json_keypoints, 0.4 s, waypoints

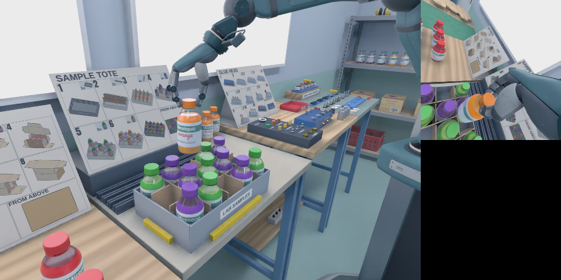R 656 -286 264, 0 0 -100, 89 -45 0, 28, tips 16 25 124, 22 68 126, 4 68 125. Base. Camera 888 293 412, -42 -83 -37, -90 44 3
{"arm": {"points": [655.5, -286.0, 384.0, 634.2, -275.3, 263.9, 676.8, -296.9, 264.0], "thumb": [15.5, 24.9, 124.2], "index": [22.2, 67.7, 125.7], "middle": [3.8, 67.6, 125.2]}, "base": [0.0, 0.0, 0.000]}

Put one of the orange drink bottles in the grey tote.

{"arm": {"points": [720.1, -223.3, 379.2, 704.7, -217.2, 259.2, 735.9, -228.5, 259.2], "thumb": [17.8, 46.4, 118.3], "index": [20.9, 52.9, 121.5], "middle": [4.2, 61.1, 123.1]}}
